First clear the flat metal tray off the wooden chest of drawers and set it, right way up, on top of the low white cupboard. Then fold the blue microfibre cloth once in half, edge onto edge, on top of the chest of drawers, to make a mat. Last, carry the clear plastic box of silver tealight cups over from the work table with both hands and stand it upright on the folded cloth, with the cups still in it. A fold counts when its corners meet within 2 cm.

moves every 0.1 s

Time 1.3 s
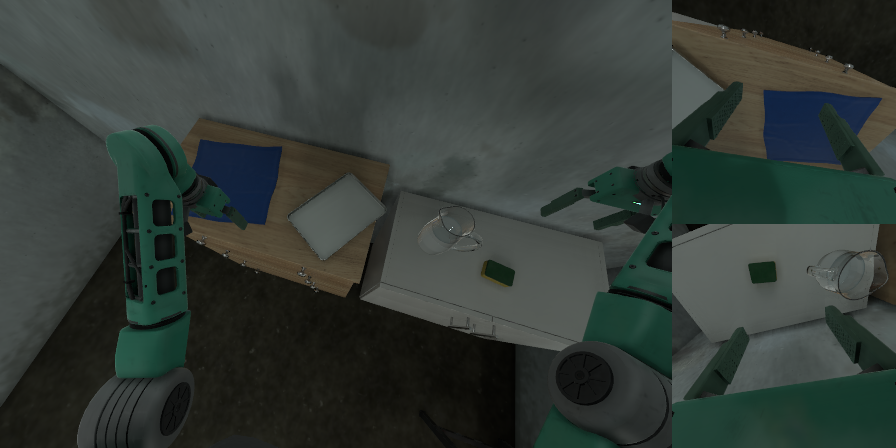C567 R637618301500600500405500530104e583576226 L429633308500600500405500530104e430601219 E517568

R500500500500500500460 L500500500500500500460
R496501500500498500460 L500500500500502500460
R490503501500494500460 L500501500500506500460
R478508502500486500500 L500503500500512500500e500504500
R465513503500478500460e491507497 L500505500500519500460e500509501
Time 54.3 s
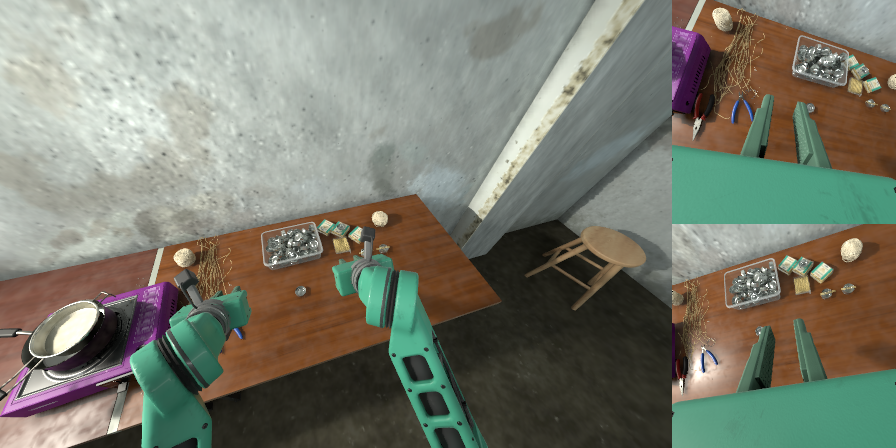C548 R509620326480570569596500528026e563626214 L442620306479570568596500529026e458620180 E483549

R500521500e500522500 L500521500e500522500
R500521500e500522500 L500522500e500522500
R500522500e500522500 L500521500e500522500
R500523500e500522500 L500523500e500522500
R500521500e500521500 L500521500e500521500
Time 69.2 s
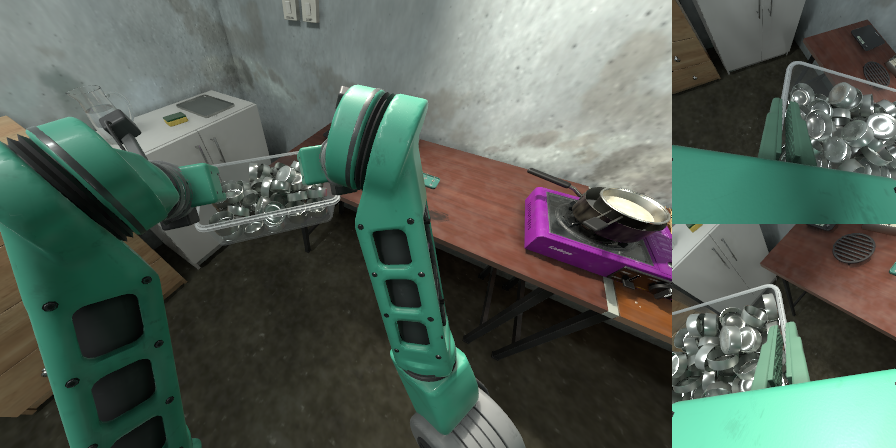C548 R496563343477562575596501529007e542598246 L444563327478562575596499529007e458593215 E483549

B521513513
B525515516
B529517518
B533519521
B537522523
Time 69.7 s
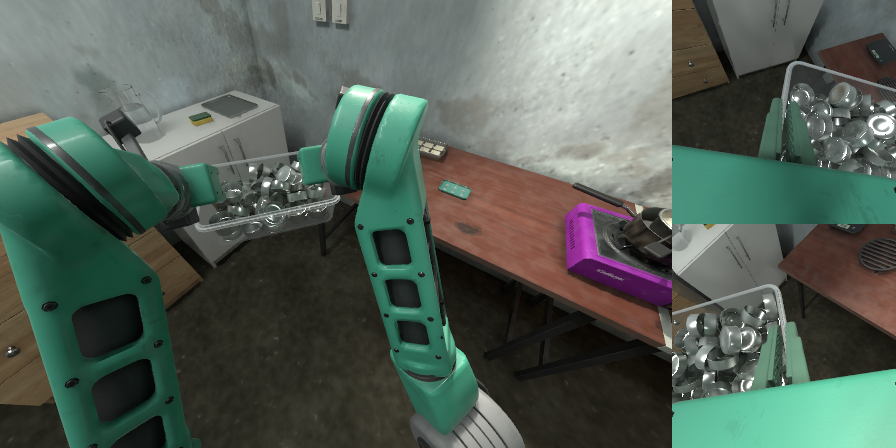C548 R496563343477562575596501529007e542598246 L444563327478562575596499529007e458593215 E483549

B541524526
B543526528
B546528530
B550531532
B554532534
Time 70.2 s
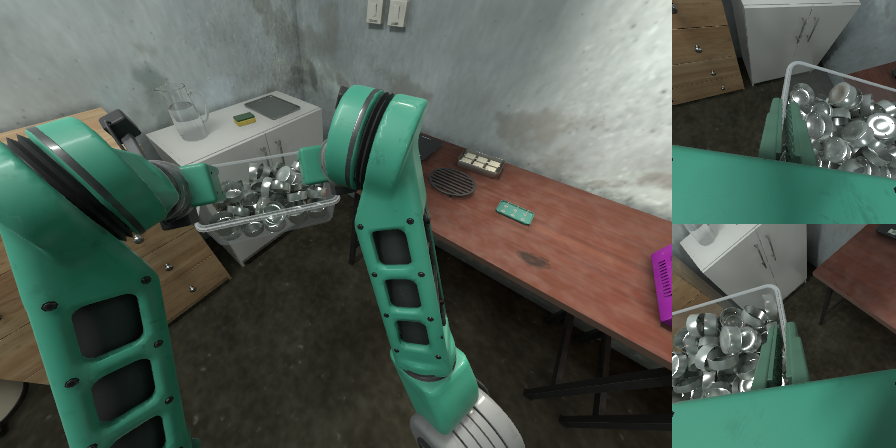C548 R496563343477562575596500529007e542598246 L444563327478562575596499529007e458593215 E483549

B555533535
B557535537
B559537538
B560537538
B562537539
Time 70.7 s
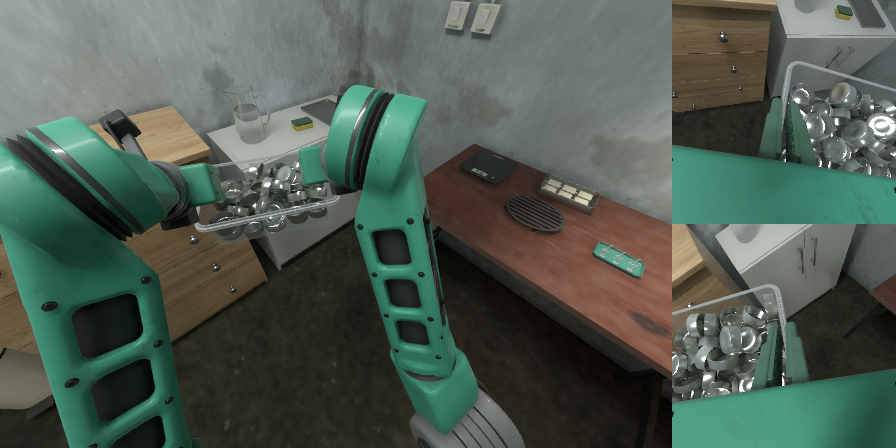C548 R496563343477562575596501529007e542598246 L444563327478562575596499529007e458593215 E483549

B563538541
B563539541
B563539540
B564539541
B563539541
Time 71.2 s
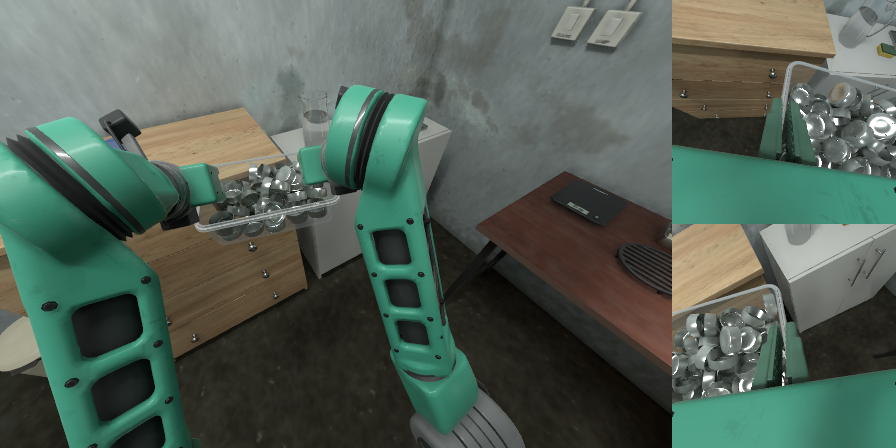C548 R496563343477562575596501529007e542598246 L444563327478562575596499529007e458593215 E483549

B562538540
B562538539
B560536538
B559535537
B557534536
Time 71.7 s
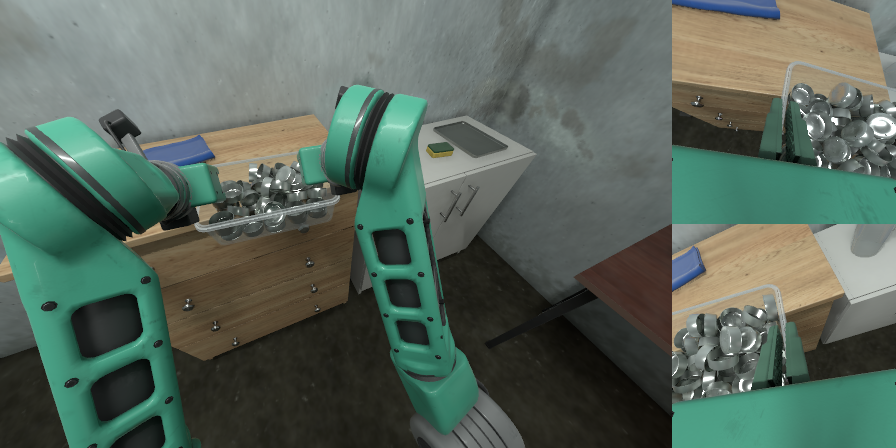C548 R496563343477562575596501529007e542598246 L444563327478562575596499529007e458593215 E483549

B554533535
B551532533
B548530531
B545527529
B543525527
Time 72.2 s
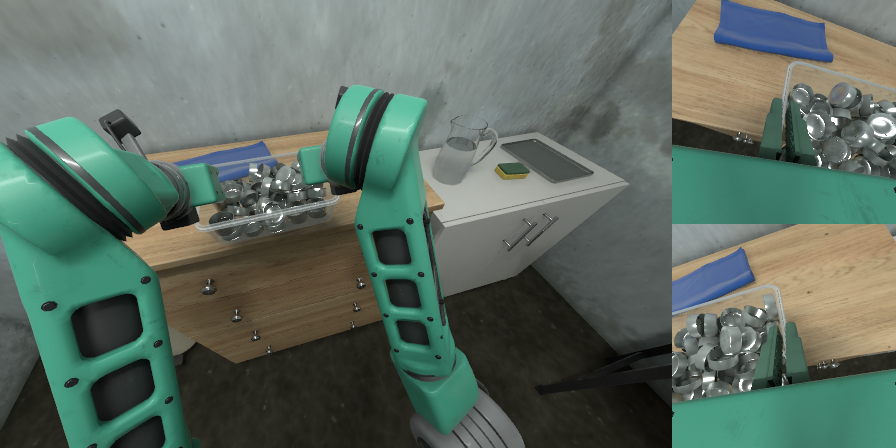C548 R496563343477562575596501529007e542598246 L444563327478562575596499529007e458593215 E483549

B539523525
B535520522
B531518520
B527516517
B523513514
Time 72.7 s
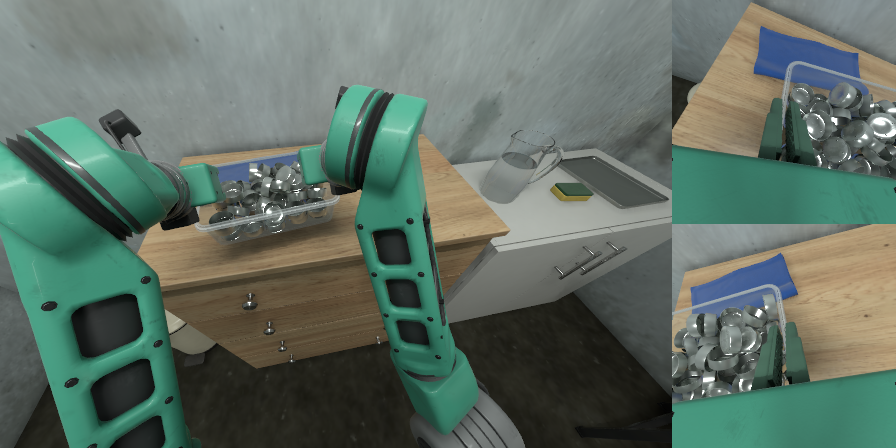C548 R496563343477562575596501529007e542598246 L444563327478562575596499529007e458593215 E483549

B518510511
B513508509
B509505506
B504502503
hold
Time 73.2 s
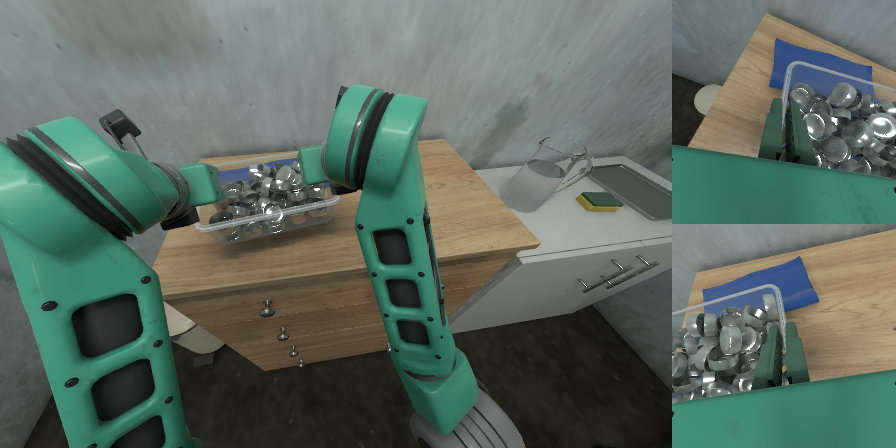C548 R496563343477562575596501529007e543598246 L444563327478562575596499529007e459593215 E483549

hold
hold
hold
R498500506500500500500 L498500506500500500500
R498501513 L498501512
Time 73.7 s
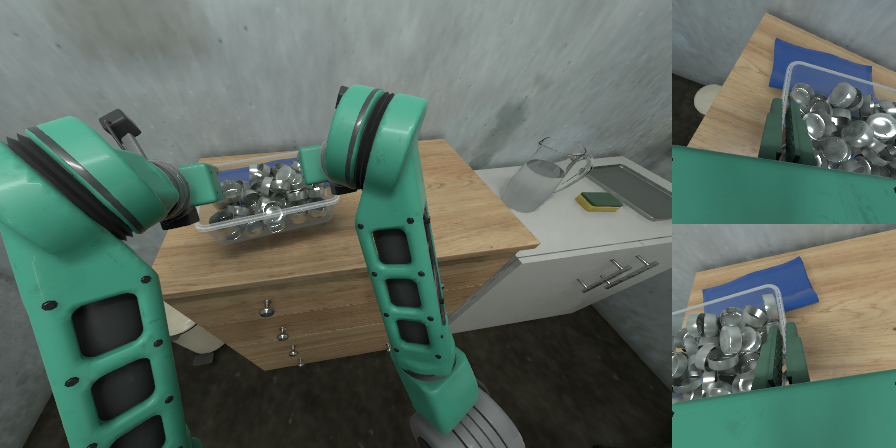C548 R496563343477562575596501529007e542598246 L444563328478562575596499529007e458592215 E483549

R496502525 L496502524
R494502534501499500500 L495503533500499501500
R492503540 L493503538
R492503541501499499500 L493503540500499501500
R492504542501499499500 L493504540500499501500
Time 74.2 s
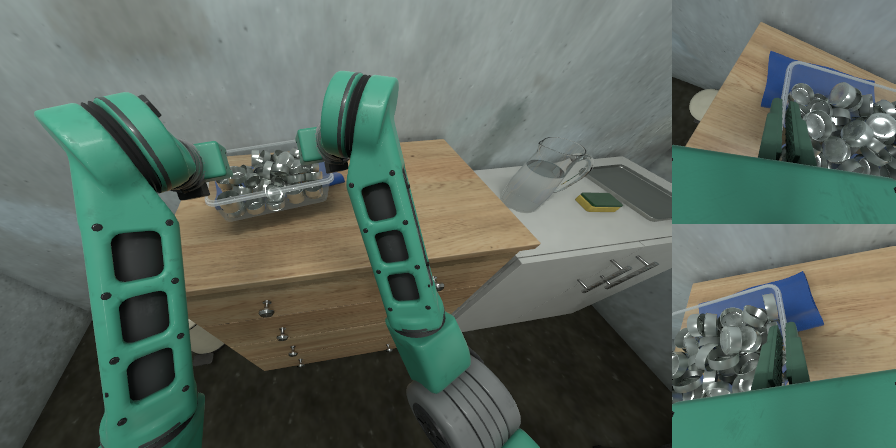C548 R493565360476563574595501530007e541591254 L441565344477563574595499530007e457586224 E483549

R492504543 L493504541501499501500
R491504542501499499500 L493504541501499501500
R491504542 L493504541
R491505541501499499500 L493505540501499501500
R492507538 L494507537
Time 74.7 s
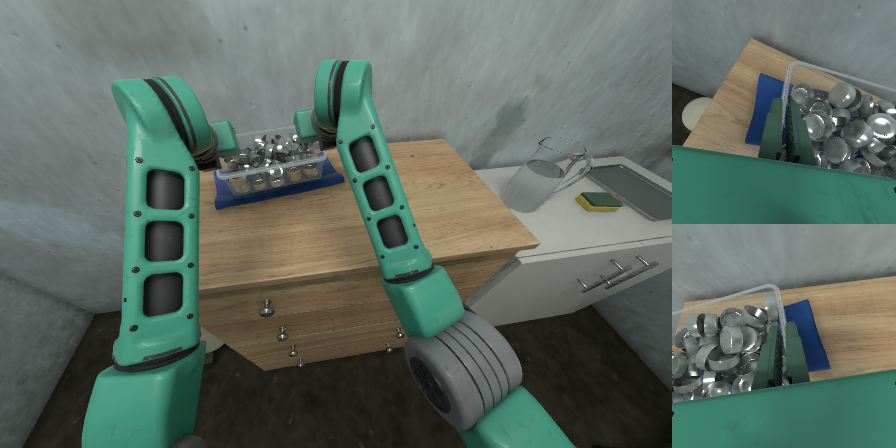C548 R489568382475563574595501532007e540579265 L437568365476563574595499532007e456574236 E483549

R495516525 L496515525
R498524512 L499524512500500502500
R499526502 L500525502
R500519499 L501519499500500501500
R499511500501500499500 L501511501
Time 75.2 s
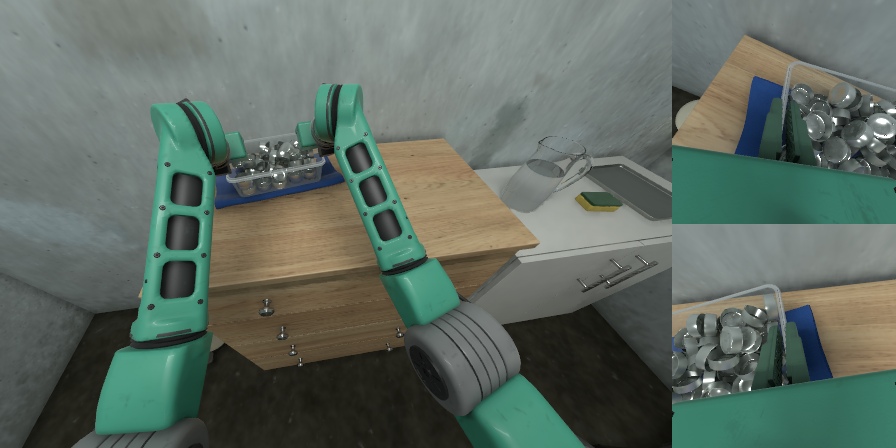C548 R488577389474563574595501533007e540580267 L436577371475562574595499532007e456575238 E483549

R499506501 L500506502
L500503501
hold
R499501500
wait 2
R500500499500500499515 L501500500500500501515
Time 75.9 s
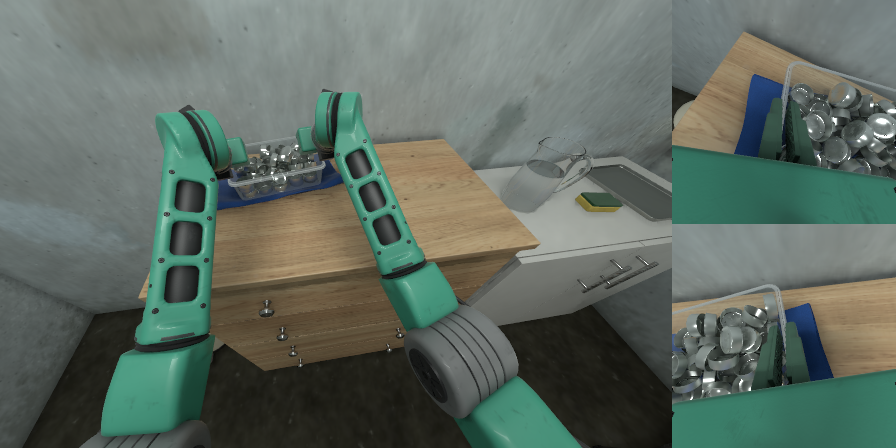C548 R487579389474562574595501533007e540581266 L436579372475562574595499532007e456576238 E483549

hold
R500499500 L500499499
R501498500 L499498500
R502497501 L498497500
R501498501
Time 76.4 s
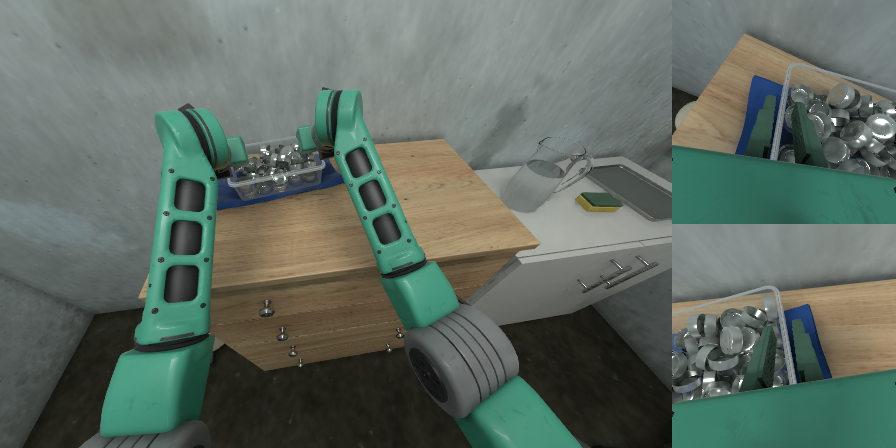C548 R488578389474562574595500533022e540581266 L436578372475562574595500532022e456576238 E483549

L499499499
hold
L500499500
hold
hold
L500501500
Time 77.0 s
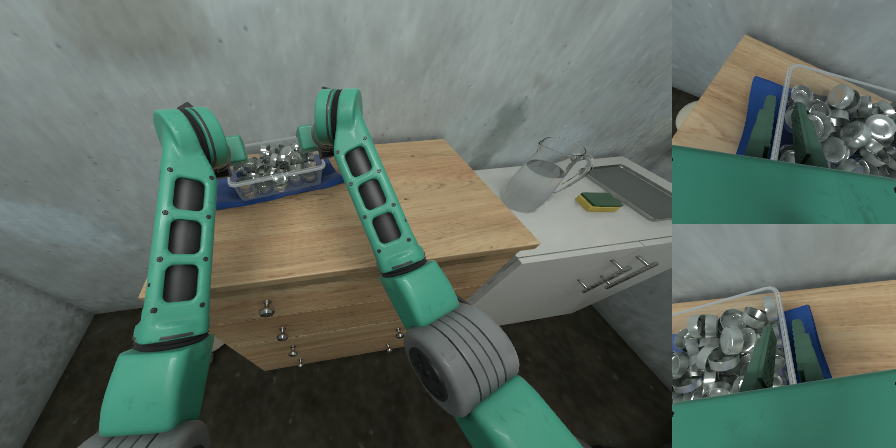C548 R488578389475562574595500533022e540581266 L436578371475562574595500532022e456576238 E483549

hold
L500501500
hold
hold
R501496499 L501496498
R501491497 L501491497
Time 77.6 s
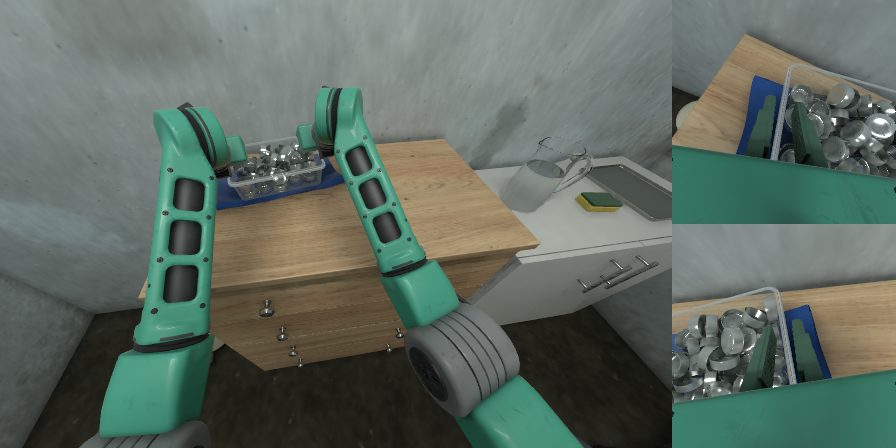C548 R488577389475562574595500533022e540580266 L436577371475562574595500532022e456576238 E483549

R502482495 L502482495
R503475492 L503476493
R505471487 L504472487
R508472482 L505473480
R514474472 L507475469
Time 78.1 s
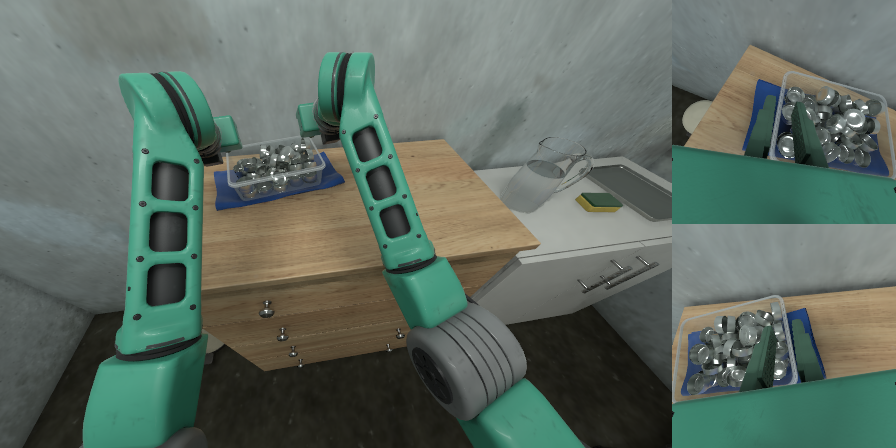C548 R491564382474562574594500533022e541578265 L438564364475562575595500532022e456574236 E483549

R519477464 L508476460
R520480462 L509480458
R519482464 L508481460
R514486474 L506486471
R509492484 L503491482
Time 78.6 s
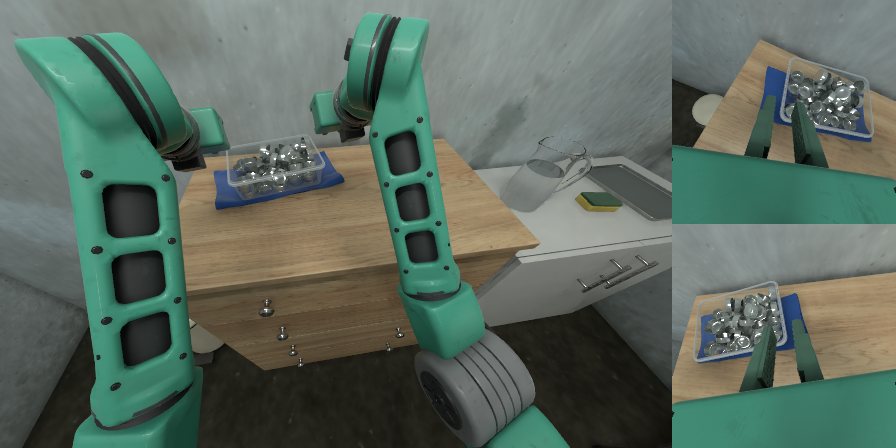C548 R499555366474562574594500533022e543584260 L442555346475561575595500532022e458579229 E483549

R504497493 L501496492
R501498498
L500500500
hold
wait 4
L500499500
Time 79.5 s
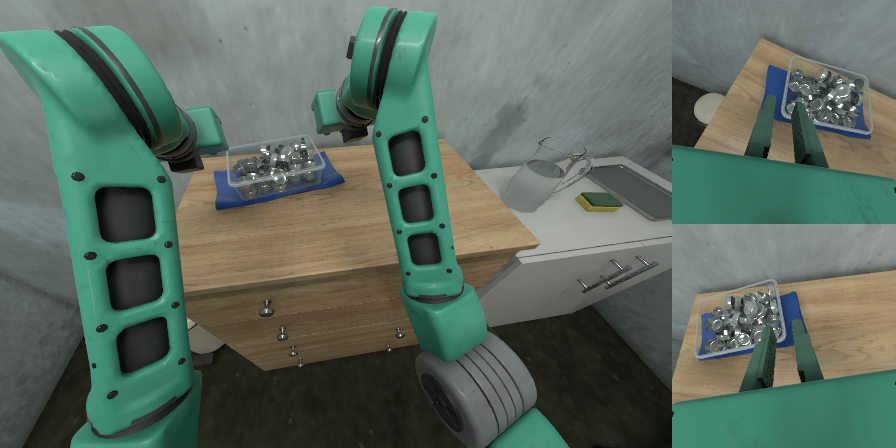C548 R500554365475562574595500533022e544584259 L442554344475562574595500532022e458579228 E483549

hold
hold
hold
hold
hold
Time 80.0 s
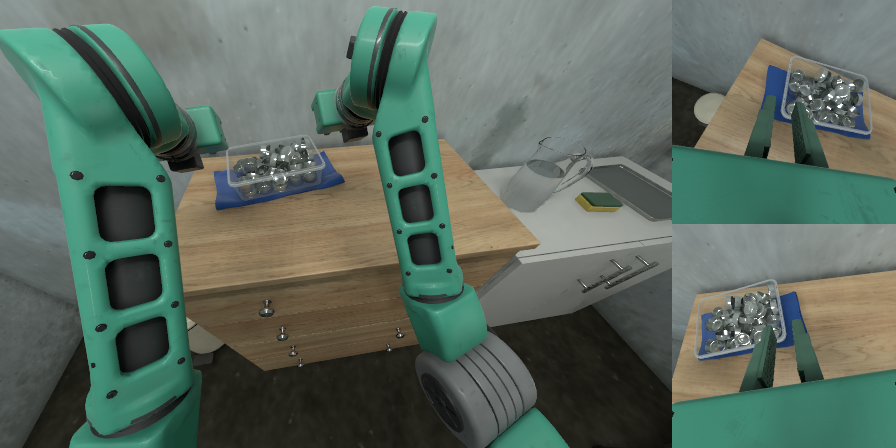C548 R500554365475562574595500533022e544584260 L442554344475562574595500532022e458579228 E483549

hold
hold
hold
hold
hold
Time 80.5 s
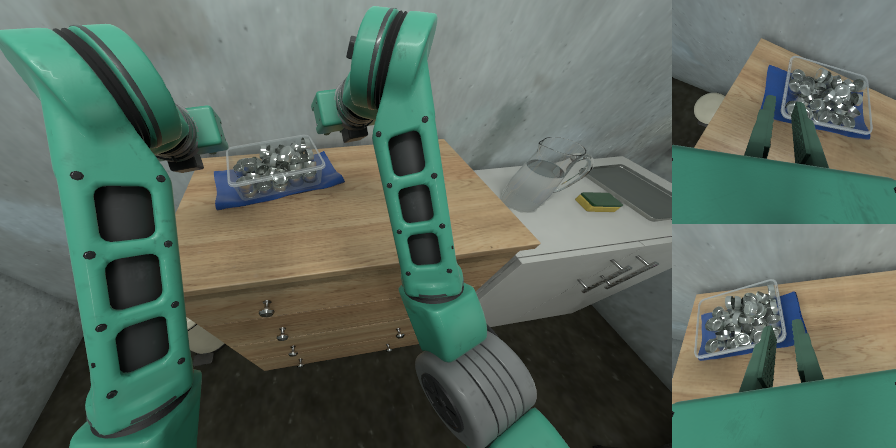C548 R500554365475562574595500533022e544584259 L442554344475562574595500532022e458579228 E483549

done
